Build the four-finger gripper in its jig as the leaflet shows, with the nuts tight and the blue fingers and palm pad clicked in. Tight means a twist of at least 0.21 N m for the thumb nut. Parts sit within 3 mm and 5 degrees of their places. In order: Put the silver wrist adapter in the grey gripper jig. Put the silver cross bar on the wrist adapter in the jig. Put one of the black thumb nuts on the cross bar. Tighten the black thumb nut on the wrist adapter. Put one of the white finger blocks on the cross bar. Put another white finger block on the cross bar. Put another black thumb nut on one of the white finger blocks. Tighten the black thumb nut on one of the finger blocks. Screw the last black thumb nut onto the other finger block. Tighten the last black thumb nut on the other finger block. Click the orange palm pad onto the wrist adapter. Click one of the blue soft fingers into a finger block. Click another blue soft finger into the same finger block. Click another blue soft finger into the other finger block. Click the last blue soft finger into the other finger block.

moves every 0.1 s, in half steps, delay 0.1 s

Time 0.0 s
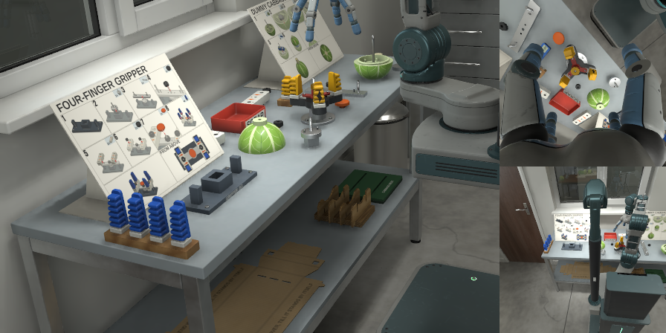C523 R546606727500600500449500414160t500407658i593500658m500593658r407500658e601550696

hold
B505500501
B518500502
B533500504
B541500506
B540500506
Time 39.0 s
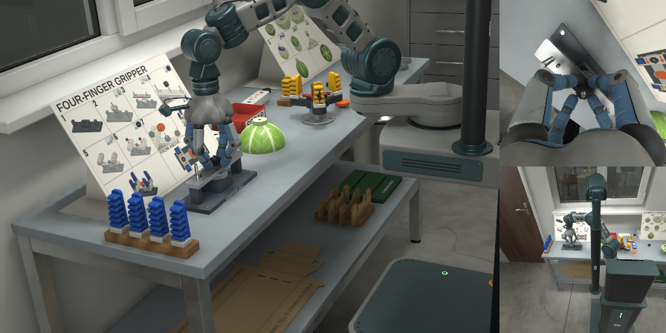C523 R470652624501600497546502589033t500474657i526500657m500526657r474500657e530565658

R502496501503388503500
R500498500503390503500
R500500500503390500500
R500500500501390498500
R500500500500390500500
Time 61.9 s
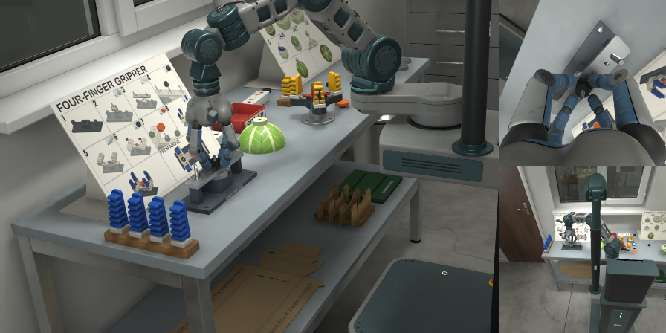C523 R470652624500600500419500559035t500473657i527500657m500527657r473500657e530567659

R501500498500388500500
R500500500500390500500
R499500502500390500500
R500500500500390500500
R500500500500390500500
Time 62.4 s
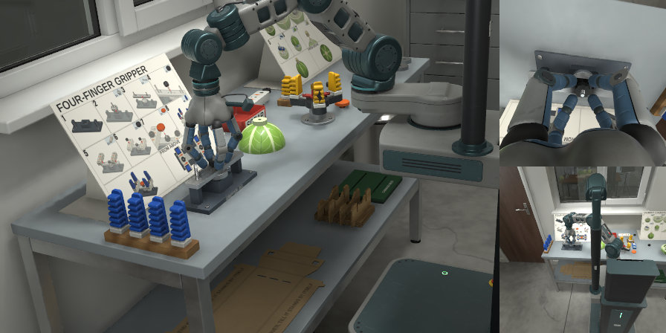C523 R470652624500600500412500452035t500473657i527500657m500527657r473500657e530568660

R502498501502390501500
R502500501502390501500e500512506
R500500500500390500500
R500500500500388500500
R500498497500388500500
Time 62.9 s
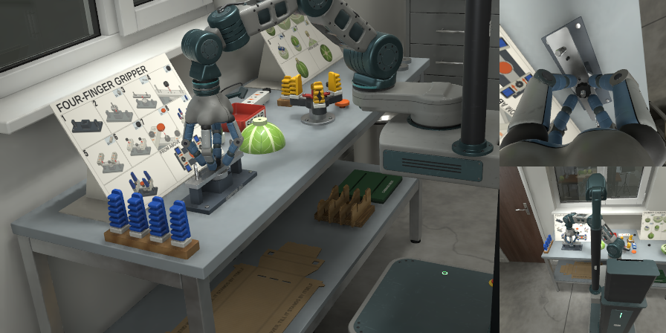C523 R470652624500600500495500400035t500473657i527500657m500527657r473500657e530571661

R501500498502390501500
R500500503502390501500
R502500501500390500500
R500500500500390500500
R500500500500390500500
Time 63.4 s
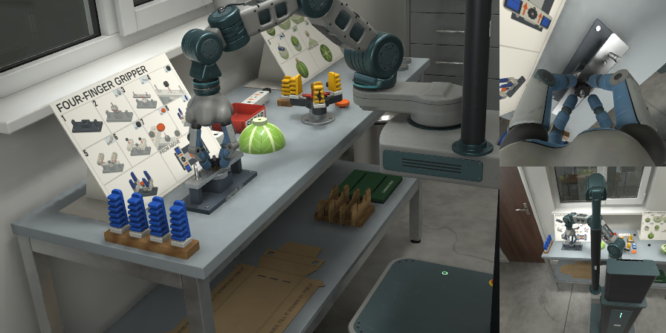C523 R470652624500600500583500445035t500473657i527500657m500527657r473500657e530571661

R500500500500396500500t500505500i495500500m500496500r505500500
R500500500500434500500
Rt500505500i495500500m500496500r505500500
Rt500505500i495500500m500496500r505500500
Rt500499500i498500500m500496500r505500500
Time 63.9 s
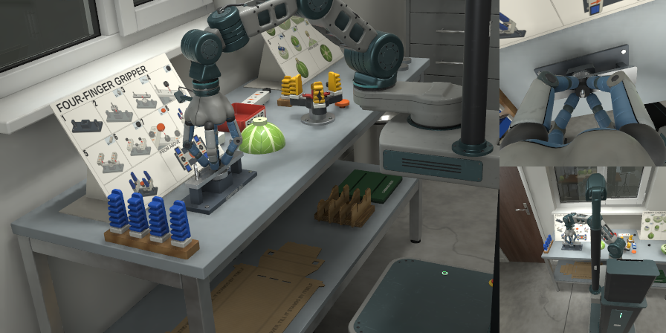C523 R470652624500600500600500501025t500478658i522500658m500522657r478500658e530572662

Rt500499500i500500499m500495500r500500499
Rt500512495i483500492m500485493r516500492
Rt500523489i468500481m500471482r531500481
Rt500527484i462500474m500464474r538500474
Ri462500474m500464474
Ri462500473m500464473r538500473
Rt500526484m500463472r538500472
Ri461500472m500462472r539500472
R500498500500506500500t500527483i460500471m500462471r540500471
R500498500500546500500i459500470m500461470r540500470
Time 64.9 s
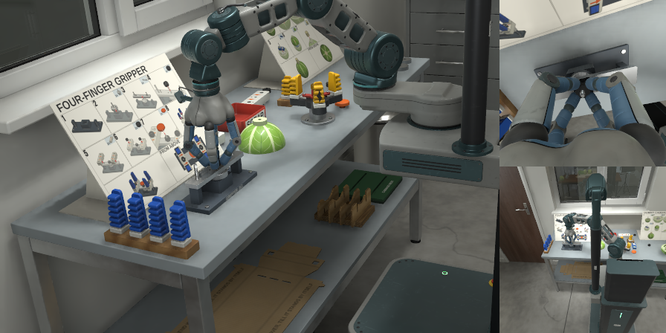C523 R470653624500600500600500501020t500480657i520500657m500519657r481500657e530572662

R500498500500588500500t500528482i459500469r541500469e502500501
R500498500500608500500
R500498500500610500500
R500498500500612500500
R500498500500612500500
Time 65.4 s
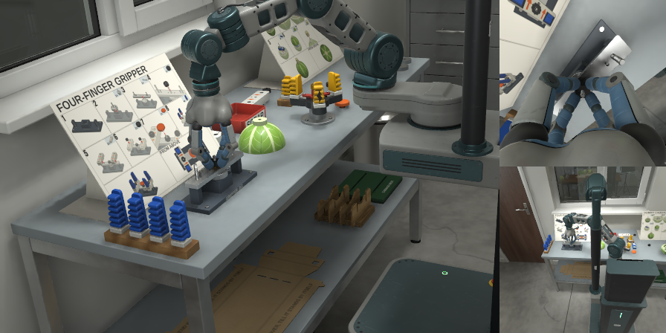C523 R470653624500600500581500441020t500480657i520500657m500519657r481500657e530572661

R500498500500612500500
R500498500500612500500
R500498500500612500500e500500500
R500498500500612500500
R500498500500612500500
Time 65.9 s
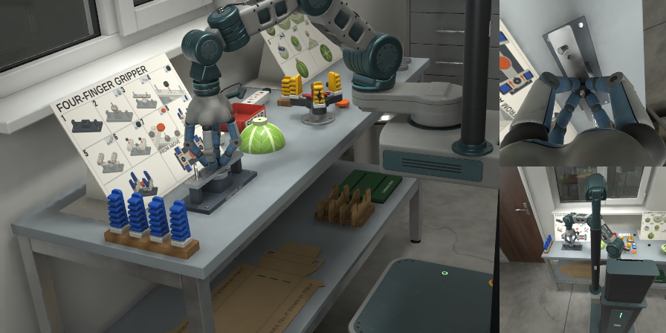C523 R470653624500600500480500402020t500480657i520500657m500519657r481500657e530570661

R500498500500612500500
R500498500500610500500
R500498500498610499500
R500498500498612499500
R500498500500612500500
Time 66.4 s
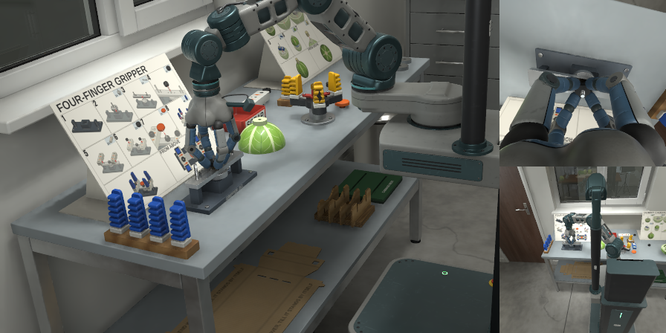C523 R470653624500600500406500466020t500480657i520500657m500519657r481500657e530569660

R500498500500612500500i459501469r541501469
R500498500500612500500i459501469r541501469
R500498500500612500500i459501469r541501469e503498500
R500498500500612500500i459501469r541501469
R500498500499612502500i459502469r541502469
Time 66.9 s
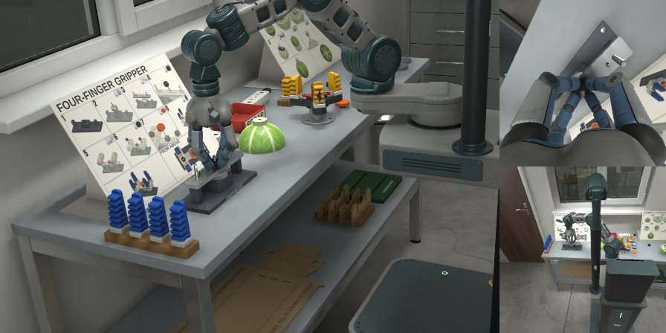C523 R470653624500600500423500564020t500480657i520500657m500519657r481500657e530567658

R500498500499610502500i459502469r541502469
R500498500500606500500i459502469r541502469
R500498500500600500500i459502469r541502469
R500498500500588500500i459502469r541502469
R500498500500576500500i459502469r541502469
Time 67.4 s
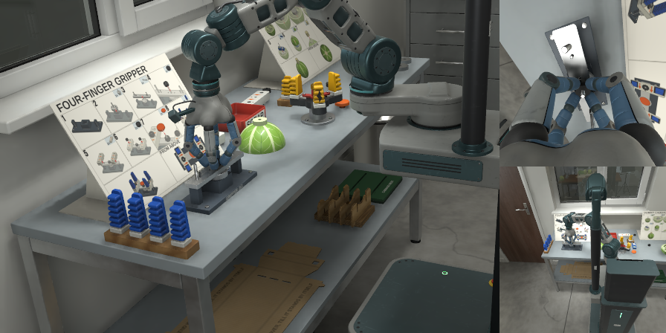C523 R470653624500600500512500599020t500481657i520500657m500519657r480500657e531566657

R500498500500562500500i459502469r540502470
R500498500500548500500i459502469m499461470r541502470
R500498500500528500500i459502469m499461470r541502470
Rt500527483i459502469m499461470r541502470
Ri459502469m499461470r541502469
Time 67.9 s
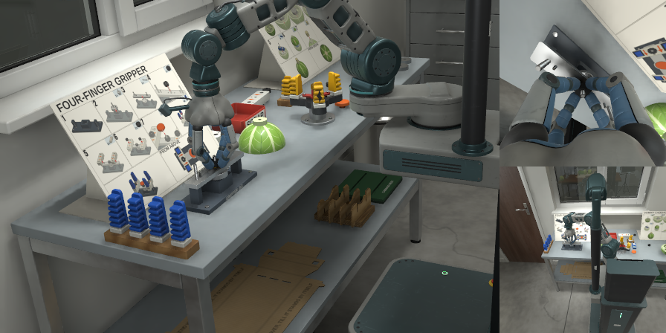C523 R470653624500600500557500582019t500481657i520500657m500519657r480500657e531565656

Ri459502469m499461470r541502469
R500498500500502500500i459502469m499461470r541502469
R500498500500490500500i459502469m499461470r541502469
R500498500499482502500t500521488i467502478m499469479r533502479
R500498500499486502500t500507496i488501494m500488494r512501494
R500498500500496500500t500499500i501500500m500501500r499500500
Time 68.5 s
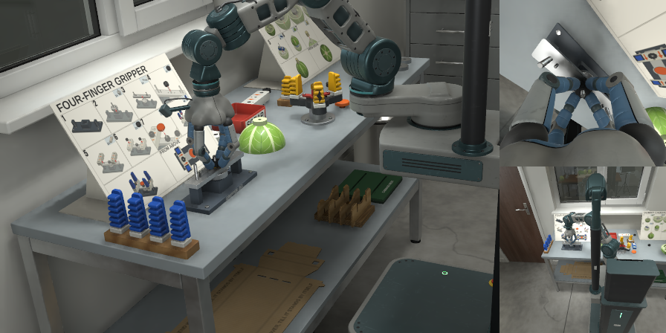C523 R470653624500600500549500587020t500480657i520500657m500519657r480500657e531565656

R500498500t500497500i503500500m500503500r497500500
Rt500496500i505500500m500504500r495500500
hold
Rm500503500
Rt500498500
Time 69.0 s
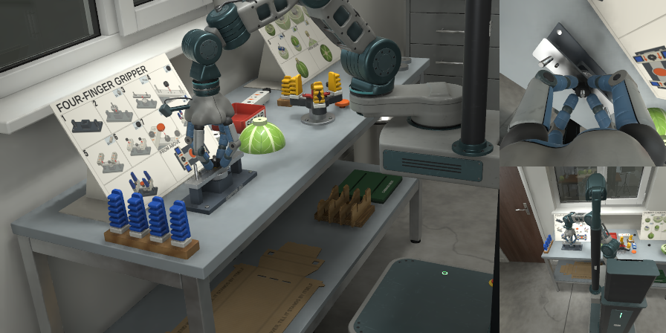C523 R470653624500600500549500587030t500475657i526500657m500524657r475500657e531565656

Ri501500500m500502500r499500500
Rr499500500
Rm500501500
hold
hold
Rt500499501
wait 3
R500482500
R500460503t500495500i506500500m500506500r494500500
R502444513500494500500t500483500i518500500m500518500r482500500
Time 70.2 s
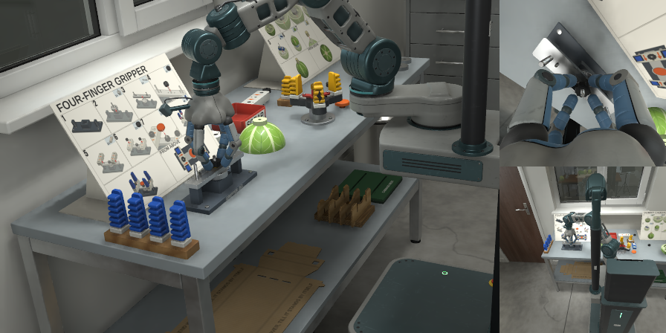C523 R470651624500600500549500587035t500473658i527500657m500527657r473500657e531564656

R506438529500486500500t500481500i520500500m500520500r480500500e517486529
R511440560500474500500
R516448588500462500500i507500500
R518462607500452500500
R520472613501448498500
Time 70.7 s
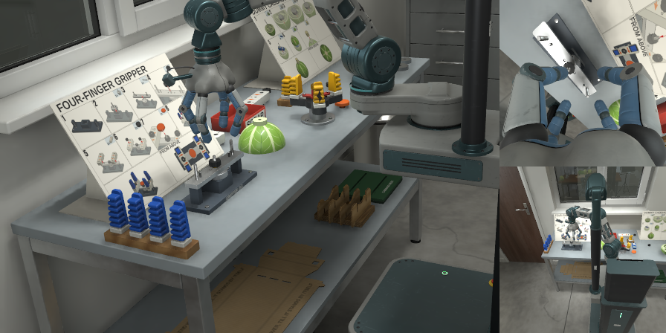C523 R472636636499600500532500595075t500453658i547500657m500547657r453500658e537559666

R522478620501446498500
R522484620501446498500
R521488622501446498500
R521492622501446498500
R522496620500444500500
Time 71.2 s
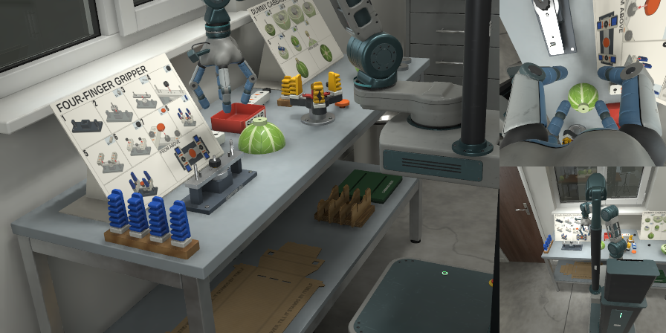C523 R478631668500600500482500598076t500453658i547500658m500548657r452500657e547555684

R522498620500444500500
R521500622501446498500
R521504622501446498500
R522506620501446498500
R522508620502446501500e516510554
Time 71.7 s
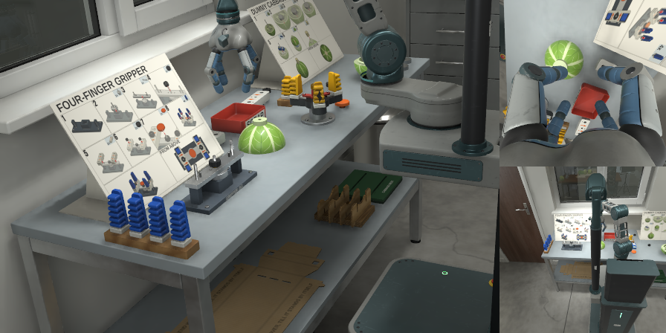C523 R483631700500600500436500577076t500453658i547500658m500548657r452500657e555554699

R521510619502446501500e513512554
R522512620501444498500
R521516619501444498500
R521520619502446501500
R522522620502448501500
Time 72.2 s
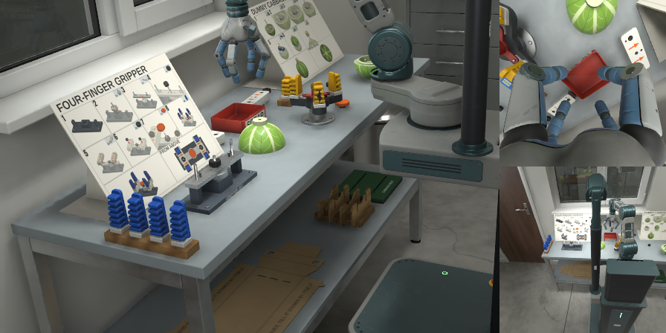C523 R489634733501600500407501536076t500453658i547500658m500548657r452500657e557557713

R522526618502446501500
R519532615500446500500
R519538612501450498500
R518544601503456500500
R514550581502462501500
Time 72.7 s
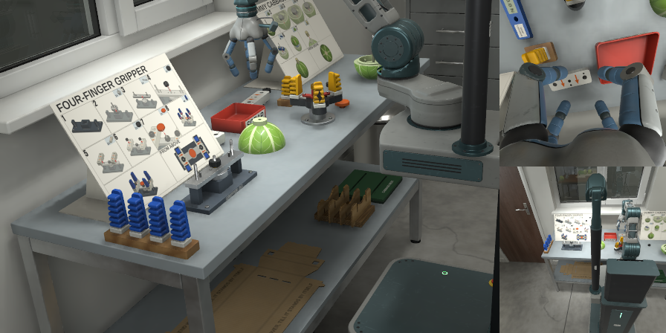C523 R494641764501600499401501487076t500453658i547500658m500548657r452500657e555565728

R511554555502474501500
R505554531502486501500
R501542511
R500528503
R498516499
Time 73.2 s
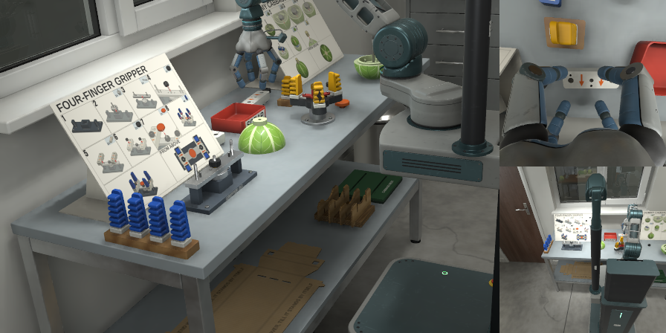C523 R497655778500600499406500467076t500453658i547500658m500548657r452500657e553572737

hold
hold
hold
hold
R501514498
R501530498
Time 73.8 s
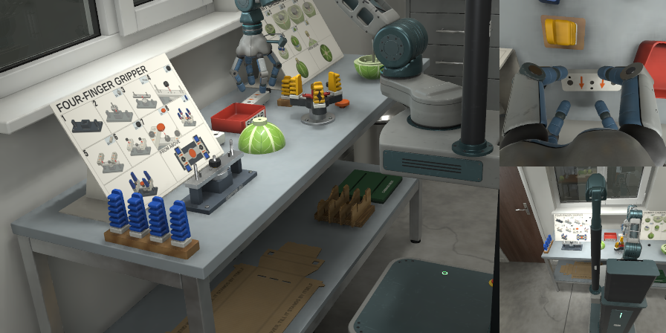C523 R497657778500600500406500467076t500453658i547500658m500548657r452500657e553572737

R500540500
R500540500
R500532500
R500520500
R500510500
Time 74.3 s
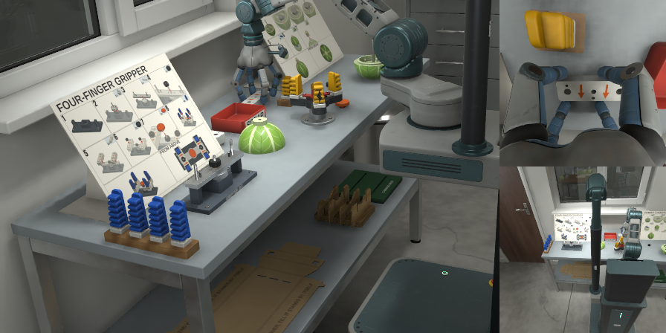C523 R497666777500600500406500467076t500453658i547500658m500548657r452500657e551575738

R500504500
hold
Rt500506500i495500500m500495500r505500500
hold
Rt500506500i495500500m500495500r505500500
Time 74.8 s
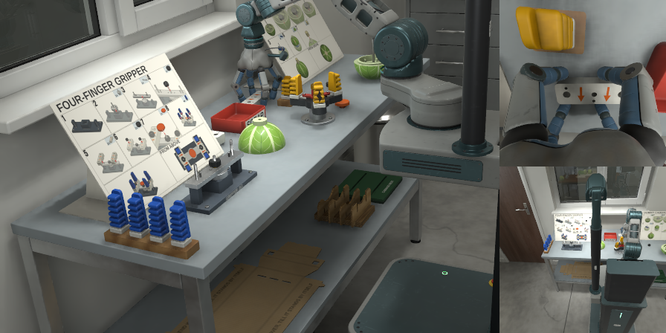C523 R497667777500600500406500467071t500456658i545500658m500546657r454500657e551575738

Rt500506500i495500500m500495500r505500500
Rt500506500i495500500m500495500r505500500
Rt500502499i499500500m500499500r501500500
Rt500512495i482500494m500482494r518500494
Rt500524490i466500485m500465485r535500485
Rt500531486i455500476m500455476r546500476
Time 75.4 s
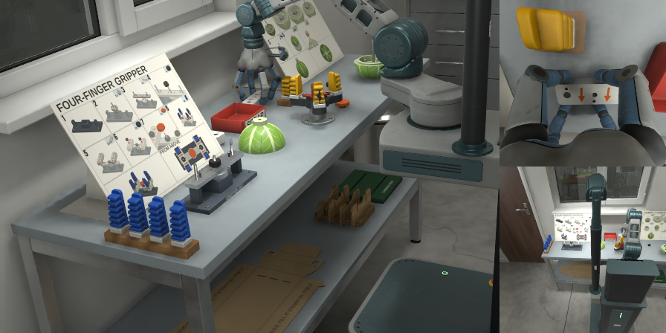C523 R497667777500600500406500467060t500461657i540500657m500541657r459500657e551575738

Ri457500477
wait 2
R500482500
R500462497e512490495
R499442492500502500500e515482489
R497430482500506500500e514474481
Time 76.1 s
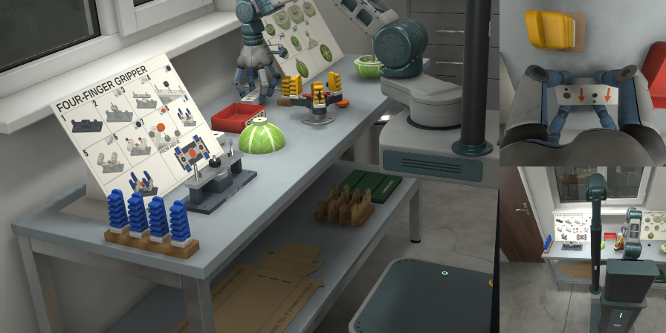C523 R497664777500600500406500467057t500463656i538500657m500539657r460500657e552574738

R492424458500512500500e512466468
R487426433500518500500e513462458
R483436416500522500500
R483446408498524499500
R481458401498526499500
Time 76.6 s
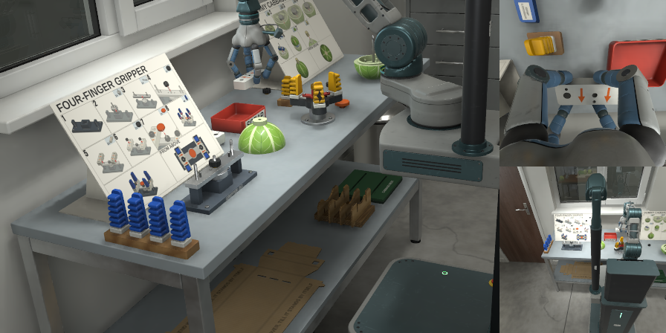C523 R494645764499600501402500480057t500463656i537500657m500539657r460500657e556565728

R481464398498528499500
R482468396497528500500
R480474395499528502500
R480478395500528500500
R479480394498530499500
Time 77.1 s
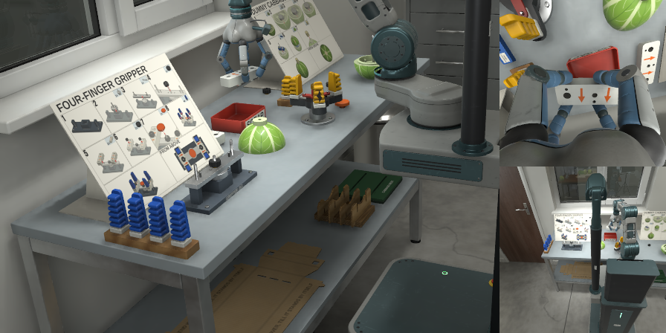C523 R490636740500600500400500503057t500463656i537500657m500539657r460500657e558558715

R479484394497530500500
R479486394499528502500
R479488394500528500500
R479488394498530499500
R480492392497530500500t500528487m499456476
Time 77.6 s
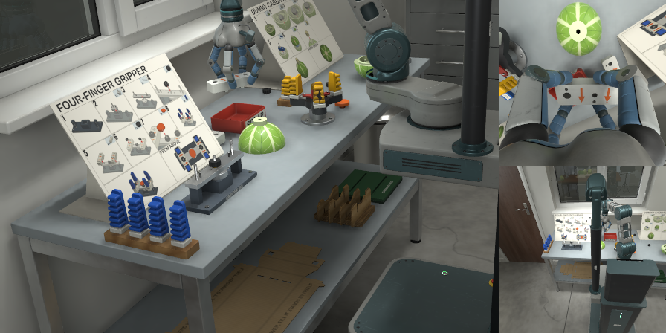C523 R484632708499600501405499532057t500463656i537500657m500539657r460500657e555555702

R480492392499530502500m499456476e482504463
R480494392500528500500t500528488m499456476
R479496394500528500500i458501477m499456476r544501476
R479498394499530502500i458501477m499456476r544501476
R479498394499530502500i458501477m499456476r544501476
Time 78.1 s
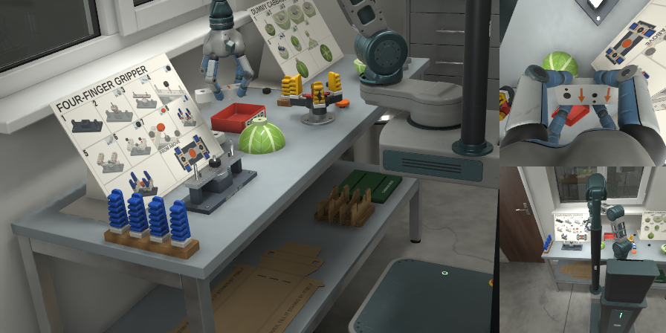C523 R478630679500600501418499557056t500463656i538500657m500539657r460500657e549556691

R480500395499530502500i458501477m498456476r544501476
R480504392499530502500i458501477m498456476r544501476
R480504392499528502500i458501477m498456476r544501476
R479504394500528500500i458501477m498456476r544501476
R479506394500530500500i458501477m498456476r544501476
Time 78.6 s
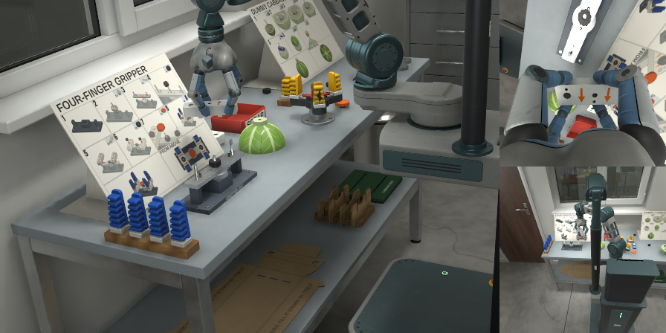C523 R474630653499600501435499576056t500463656i538500657m500539657r461500657e541559675

R480508392499530502500i458501477m498456476r544501476
R482510393499528502500i458501477m498456476r544501476
R481512398499528502500i458501477m498456476r544501476
R482516405500526503500i458501477m498456476r544501476
R485518417502522501500i458501477m498456476r544501476
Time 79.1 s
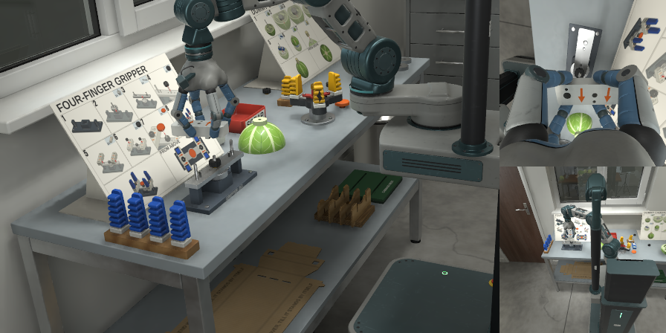C523 R468633622500600501461499592056t500463656i538500657m500539657r461500657e531565656

R487518433500518500500i458501477m498456476r544501476
R490520448499514502500i458501477m498456476r544501476
R494520471499510502500i458501477m498456476r544501476
R498518485i458501477m498456476r544501476
R498510496i458501477m498456476r544501476
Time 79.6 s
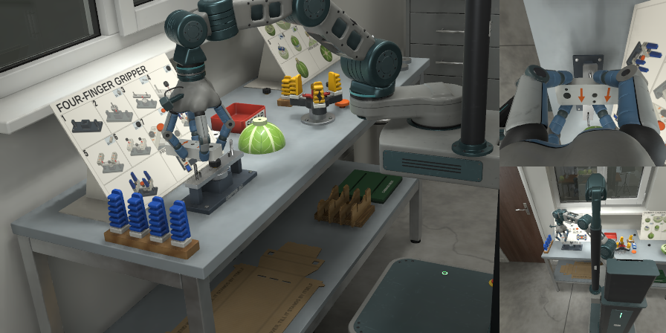C523 R465638606500600501475499597056t500463656i538500657m500539657r461500657e526572643

Ri458501477m498456476r544501476
Ri458501477m498456475r544501475
Ri458501477m498456475r544501475
R502500501i458501477m498456476r544501476
R502508501i458501477m498456476r544501476
R500518503502500501500i458501477m498456475r544501476
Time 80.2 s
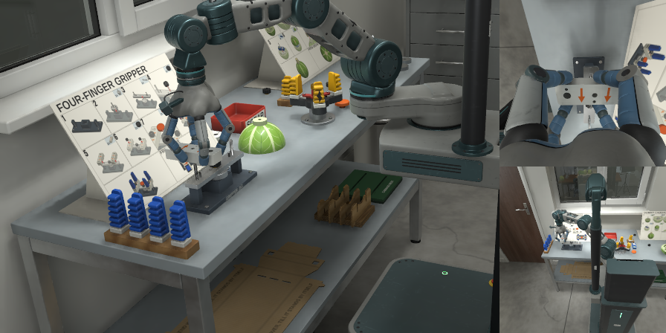C523 R465640605500600501476499597056t500463656i538500657m500539657r461500657e526573643

R500520503i458501477m497456475r544501476
R502518501i458501477m497456476r544501476
R500522500i458501477m497456476r544501476
R501530498500498500500i458501477m497456476r544501476
R503534500500496500500t500527489i458501478m497456476r544501476
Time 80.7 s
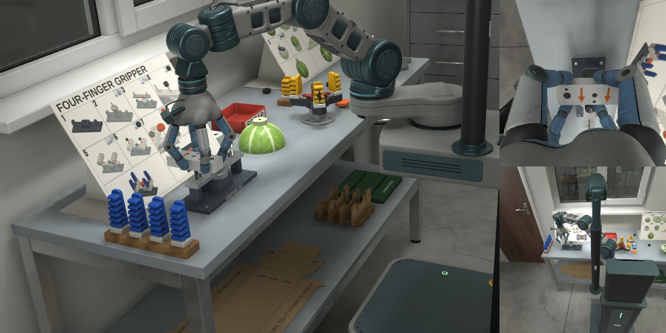C523 R465646605500600502476498597056t500463656i538500657m500539657r461500657e525574643

R503532500i458501477m497456475r544501475
R502524501i458501477m497456475r544501475e496510505
R501514498i458501477m497456475r544501475
Ri458501477m497456475r544501475
Ri458501478m497456476r544501476
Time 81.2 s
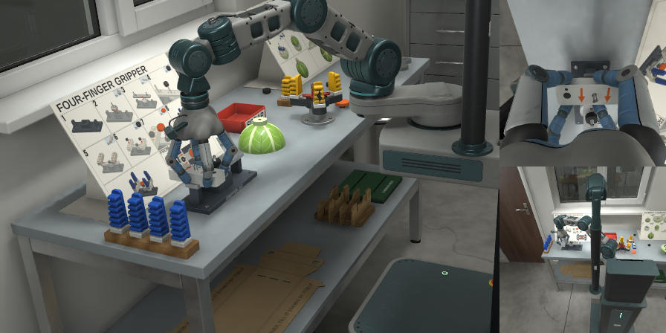C523 R465653605500600502475498597056t500463656i538500657m500539657r461500657e524576643

Ri458501478m497456476r544501476
Ri458501477m497456475r544501475
R500502500t500521493i467501485m498465484r535501484
R500500500t500507498i488500496m499487496r513500496
Rt500499500i501500500m500501500r499500500
Rt500497500i503500500m500503500r497500500
Rt500496500i505500500m500504500r496500500
Rt500491500i509500500m500508500r492500500
Rt500490500i509500500m500508500r491500500
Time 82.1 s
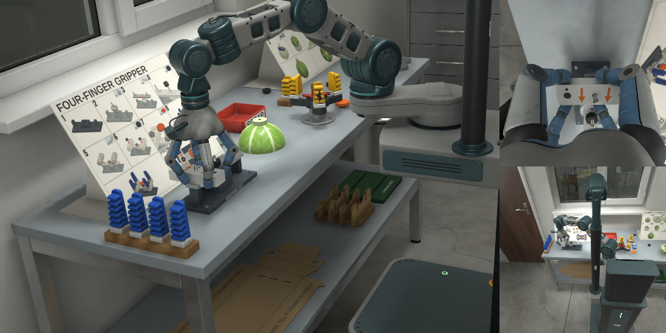C523 R465653605500600502474498597064t500459657i541500657m500543657r457500657e524576643

Rt500494500i505500500m500505500r496500500
R502496501t500499501m500501501
R500480503r501500501
R499464507m500499500
R494448522500498500500i500500501
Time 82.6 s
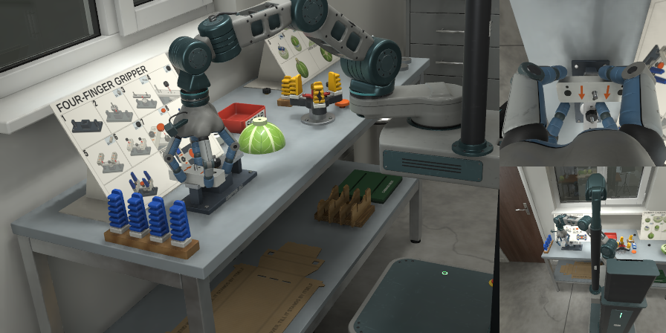C523 R465650605500600502474498597078t500452658i549500657m500549658r451500657e525575644

R493442542500494500500t500501500m500499500
R496450571500486500500t500505499i494500500m500494499r506500499
R503466596500476500500t500502500i498500500m500498500r503500500
R513478607500468500500t500505499i493500499m500493499r508500499
R521486606500464500500t500499500i501500500m500501500r499500500
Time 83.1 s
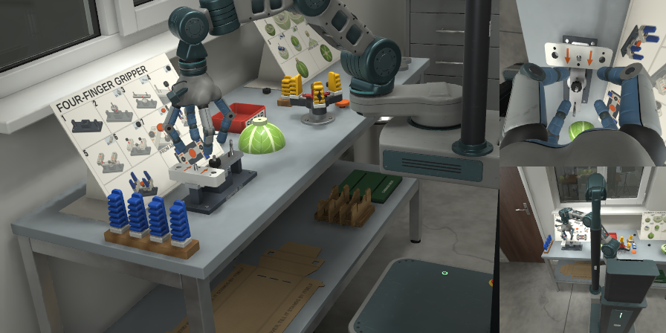C523 R464639623499600501462498592071t500455657i546500657m500545657r454500657e528569653

R528494599500464500500i501500500
R527498593500464500500
R527498588501462498500
R527500585501462498500
R525502581500462500500
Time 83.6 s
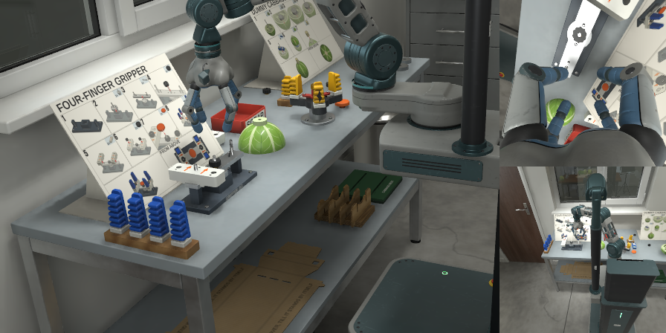C523 R471637648498600501432498573073t500454657i546500657m500546657r454500657e538560672

R524504582500462500500
R522504581500462500500
R519506581500462500500
R517508581500462500500e522500548
R514510581500462500500
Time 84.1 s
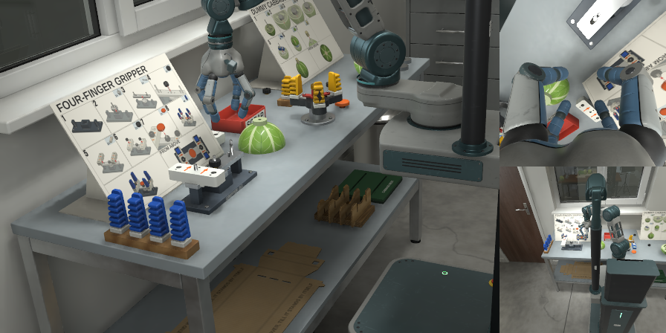C523 R477639670497600499411498545073t500454657i546500657m500546657r454500657e547557686

R510512583500462500500
R504514586500462500500
R496518590500462500500
R486522592500462500500
R469530590500464500500
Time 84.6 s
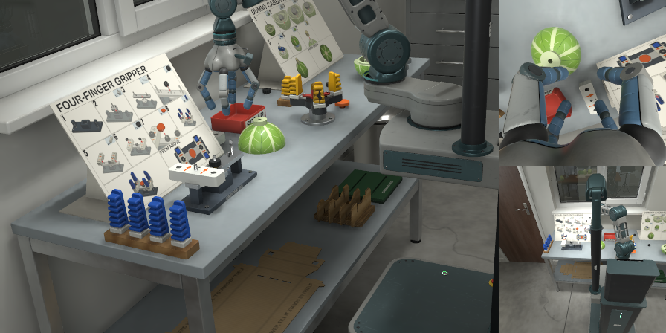C523 R478643693497600498401498510073t500454657i546500657m500546657r454500657e550558697

R455534588500464500500
R437540581500468500500
R425540567502472501500
R418538545502482501500
R419532525
